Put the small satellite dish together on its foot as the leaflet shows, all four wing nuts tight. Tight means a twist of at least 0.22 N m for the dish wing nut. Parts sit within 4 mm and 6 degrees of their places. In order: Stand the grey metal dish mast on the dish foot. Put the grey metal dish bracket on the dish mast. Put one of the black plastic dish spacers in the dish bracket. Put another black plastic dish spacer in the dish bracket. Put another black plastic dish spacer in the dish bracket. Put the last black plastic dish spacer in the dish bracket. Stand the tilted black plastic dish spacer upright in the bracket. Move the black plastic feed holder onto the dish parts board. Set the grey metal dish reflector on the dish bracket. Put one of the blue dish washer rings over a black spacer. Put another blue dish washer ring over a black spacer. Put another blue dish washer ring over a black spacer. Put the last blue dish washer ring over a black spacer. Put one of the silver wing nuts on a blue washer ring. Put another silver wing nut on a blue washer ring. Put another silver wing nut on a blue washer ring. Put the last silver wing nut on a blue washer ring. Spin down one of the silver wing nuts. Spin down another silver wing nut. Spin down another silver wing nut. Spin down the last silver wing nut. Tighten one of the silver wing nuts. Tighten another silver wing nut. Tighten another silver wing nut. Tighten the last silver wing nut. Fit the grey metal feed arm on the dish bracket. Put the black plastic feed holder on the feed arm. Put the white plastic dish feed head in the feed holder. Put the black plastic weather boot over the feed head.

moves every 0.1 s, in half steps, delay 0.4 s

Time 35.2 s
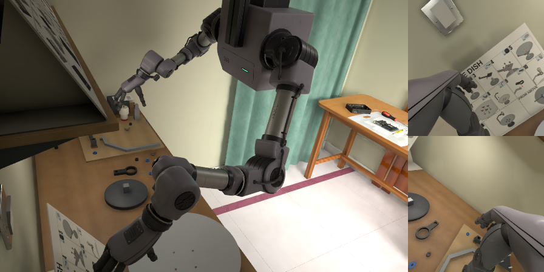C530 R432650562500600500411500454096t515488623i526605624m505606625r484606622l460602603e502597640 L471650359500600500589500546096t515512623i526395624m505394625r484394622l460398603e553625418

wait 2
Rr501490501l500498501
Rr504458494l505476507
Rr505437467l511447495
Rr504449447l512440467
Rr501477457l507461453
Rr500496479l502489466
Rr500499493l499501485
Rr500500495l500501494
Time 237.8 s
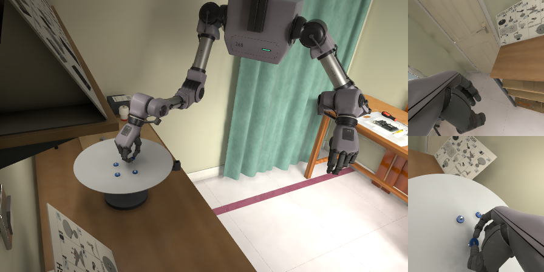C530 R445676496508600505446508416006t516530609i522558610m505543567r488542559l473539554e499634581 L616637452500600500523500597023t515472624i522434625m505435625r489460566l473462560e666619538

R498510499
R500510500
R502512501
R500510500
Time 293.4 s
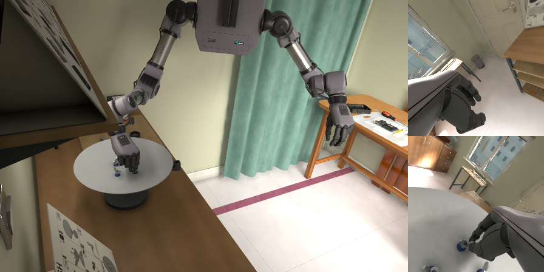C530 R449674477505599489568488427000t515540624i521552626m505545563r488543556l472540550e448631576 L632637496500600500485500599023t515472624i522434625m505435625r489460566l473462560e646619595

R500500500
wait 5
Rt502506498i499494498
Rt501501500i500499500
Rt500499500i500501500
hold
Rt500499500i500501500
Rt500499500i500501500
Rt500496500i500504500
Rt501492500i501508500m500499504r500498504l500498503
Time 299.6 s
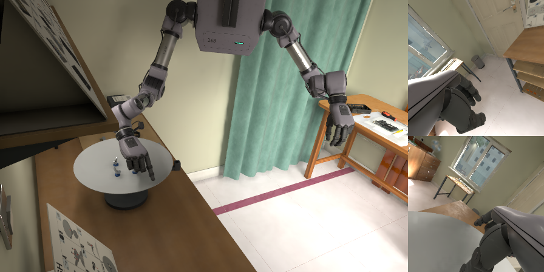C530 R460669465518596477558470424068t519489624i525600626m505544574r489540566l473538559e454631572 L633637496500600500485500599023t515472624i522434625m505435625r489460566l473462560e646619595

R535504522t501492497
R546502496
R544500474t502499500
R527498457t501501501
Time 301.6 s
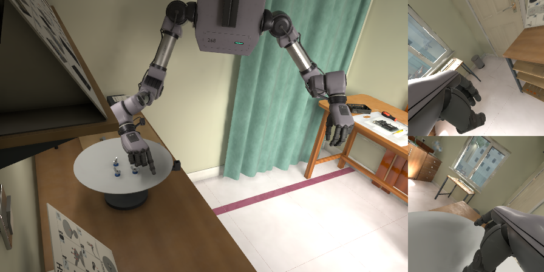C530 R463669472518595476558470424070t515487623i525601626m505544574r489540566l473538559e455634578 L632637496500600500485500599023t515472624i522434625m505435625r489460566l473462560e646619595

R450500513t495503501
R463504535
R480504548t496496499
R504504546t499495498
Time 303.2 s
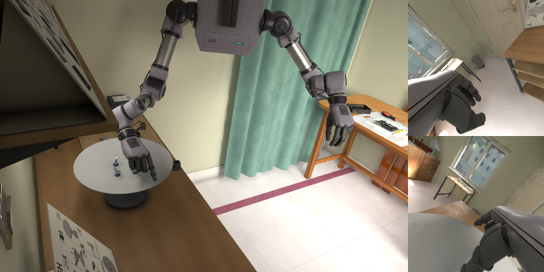C530 R462670465519595477558470424071t518487623i525601626m505544574r489540566l473538559e455631572 L633637496500600500485500599023t515472624i522434625m505435625r489460566l473462560e646619595

R519502541t499493498
R536500518t502494498
R541498494
R526484486t502500500
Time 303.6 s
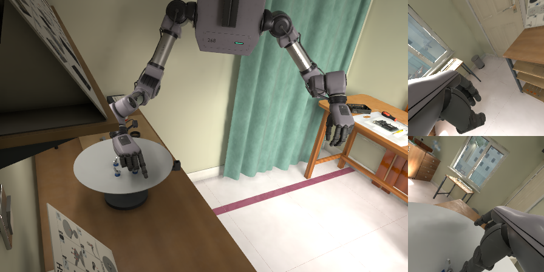C530 R454669471518595476558470424065t513493624i525601626m505544574r489540566l473538559e448632579 L632637496500600500485500599023t515472624i522434625m505435625r489460566l473462560e646619595

R505474493t501501501
R481478499t501502501
R468486499
R477494498
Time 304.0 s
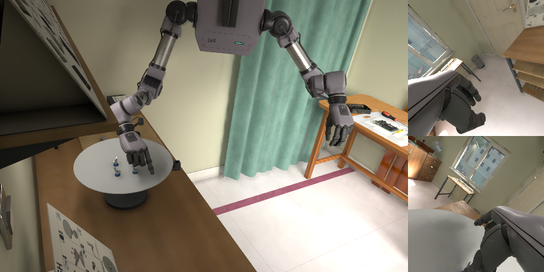C530 R460669474518595476558470424072t514486622i525601626m505544574r489540566l473538559e452634581 L632637496500600500485500599023t515472624i522434625m505435625r489460566l473462560e646619595

hold
R500500500
hold
R499500497
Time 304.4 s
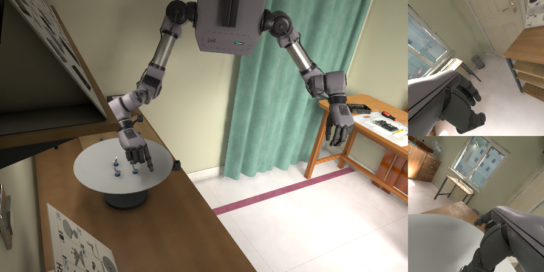C530 R458665473518595476558470424070t515487623i525601626m505544574r489540566l473538559e449633580 L632637496500600500485500599023t515472624i522434625m505435625r489460566l473462560e646619595

R495508485
R493514474
R495518479
R498518495
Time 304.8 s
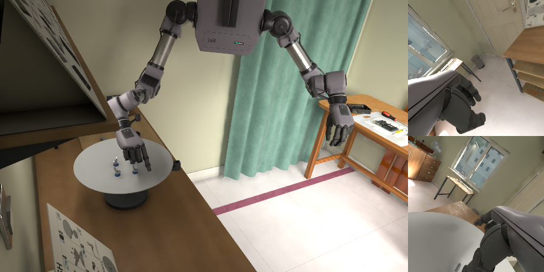C530 R457665473518595476558470424070t515487623i525601626m505544574r489540566l473538559e448632580 L632637496500600500485500599023t515472624i522434625m505435625r489460566l473462560e646619595

R500512517
R501504532
R513502533
R530502522
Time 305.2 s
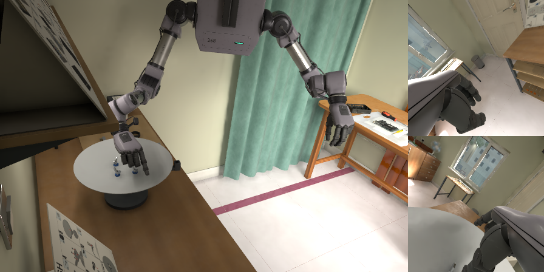C530 R456667469518595476558470424070t515487623i525601626m505544574r489540566l473538559e449631576 L632637496500600500485500599023t515472624i522434625m505435625r489460566l473462560e646619595

R543502499
R543502478
R528500459t503501501
R510500450t503504502
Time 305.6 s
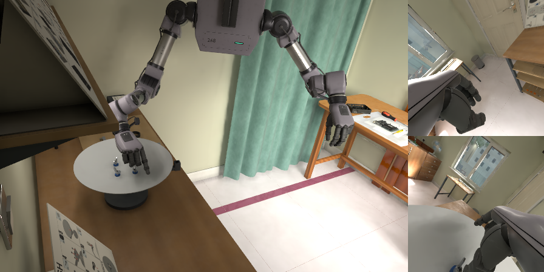C530 R456669474518595476558470424068t513489623i525601626m505544574r489540566l473538559e449633581 L632637496500600500485500599023t515472624i522434625m505435625r489460566l473462560e646619595

R486500458t502506502
R467498473t499507503
R456498496t497506502
R455498517
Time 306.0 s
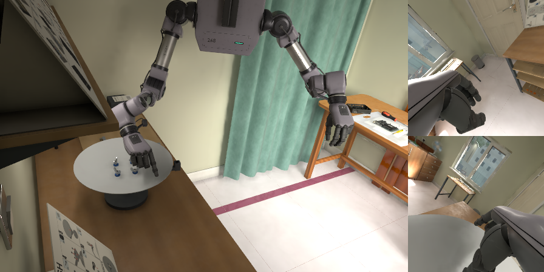C530 R464669470518596477558471424075t516482621i525601626m505544574r489540566l473538559e456633575 L632637496500600500485500599023t515472624i522434625m505435625r489460566l473462560e646619595

R466502539t496499499
R482502547t496496499
R503504544t496491497
R524502533t499490497
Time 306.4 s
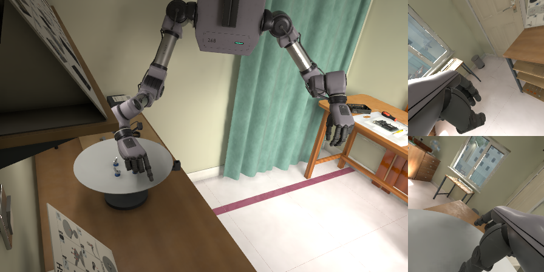C530 R458669466518595476558470424065t518493625i525601626m505544574r489540566l473538559e451630573 L633637496500600500485500599023t515472624i522434625m505435625r489460566l473462560e646619595

R541502509t501491498
R547502490t503494498
R537500469t504498500
R522500457t505503502
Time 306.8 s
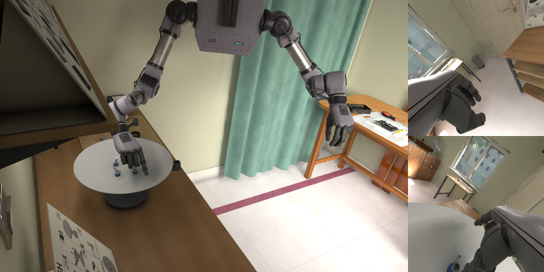C530 R455669473518595476558470424064t512494624i525601626m505544574r489540566l473538559e448632581 L632637496500600500485500599023t515472624i522434625m505435625r489460566l473462560e646619595

R500500453t504506503
R481500461t502510504
R466500483t499511504
R460496504t496511504
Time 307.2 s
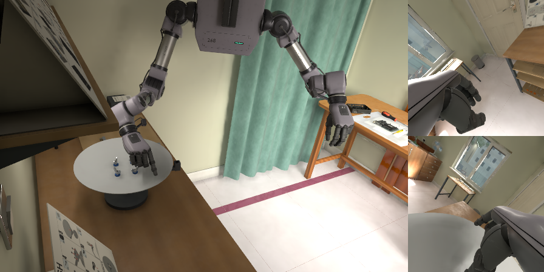C530 R463670472518596477558471424078t512480619i525601626m505544574r489540566l473538559e455634579 L632637496500600500485500599023t515472624i522434625m505435625r489460566l473462560e646619595

R468486505t494510504
R482474502t489506502
R489474519t487502500
R495486541t491499499
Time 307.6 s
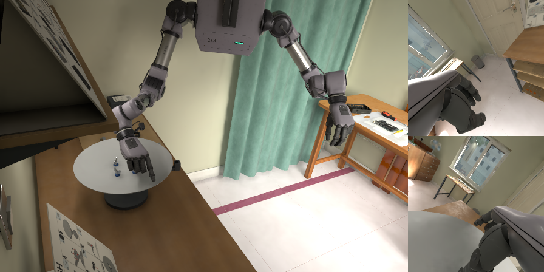C530 R461670466519596477557471424075t523482621i525601626m505544574r489540566l473538559e454631572 L633637496500600500485500599023t515472624i522434625m505435625r489460566l473462560e646619595

R500498539t499496499
Rt502495499
Rt503496499
hold
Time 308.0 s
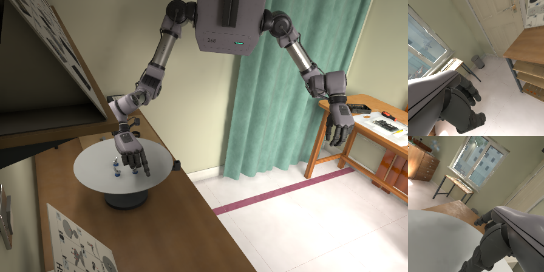C530 R457666468518595476557470424065t515493625i526601626m505544574r489540566l473538559e450631575 L632637495500600500485500599023t515472624i522434625m505435625r489460566l473462560e646619595

R499500504
R497500514
R496500526
R495500537
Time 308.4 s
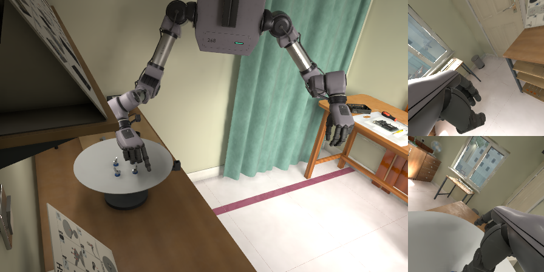C530 R457665473518595476558470424069t514489623i526602626m505544574r489540566l473538559e448632580 L632637496500600500485500599023t515472624i522434625m505435625r489460566l473462560e646619595

R497500537
R497500525
hold
hold
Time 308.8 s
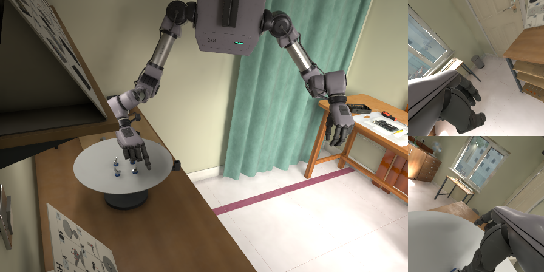C530 R456665476518595476558470424070t515488623i526602626m505544574r489540566l473538559e447633583 L632637496500600500485500599023t515472624i522434625m505435625r489460566l473462560e646619595

hold
hold
hold
hold
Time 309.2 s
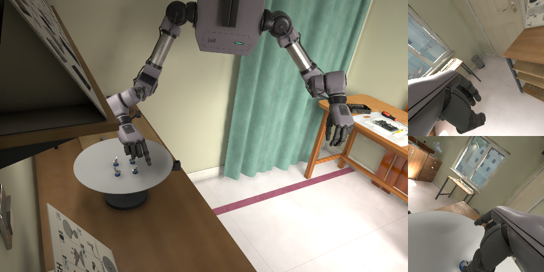C530 R456665481518595476558470424070t515488623i526602626m505544574r489540566l473538559e444634589 L632637496500600500485500599023t515472624i522434625m505435625r489460566l473462560e646619595

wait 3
R500508500
R501516498
R503518499
R498514499
R483508500
R468502501
